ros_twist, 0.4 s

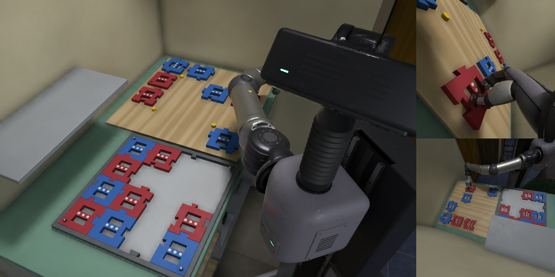R -124 -668 862, 8 -17 -98, 83 -53 16, 30, tips 20 19 106, 18 62 105, 3 61 105, -8 34 54. Base. Camera 372 321 1655, -23 -69 -69, -95 31 0

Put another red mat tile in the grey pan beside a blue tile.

twist: {linear: {x: -0.001, y: 0.001, z: -0.001}, angular: {x: 0.00, y: 0.00, z: 0.00}}
gripper: {position: 0.027}
thumb: {thumb_x: -0.014, thumb_y: 0.026, thumb_z: -0.003}
index: {index_x: 0.000, index_y: -0.003, index_z: 0.000}
middle: {middle_x: 0.001, middle_y: -0.003, middle_z: 0.000}
ring: {ring_x: 0.000, ring_y: 0.000, ring_z: 0.000}
cmd_vel: {linear: {x: 0.000, y: 0.000}, angular: {z: 0.000}}
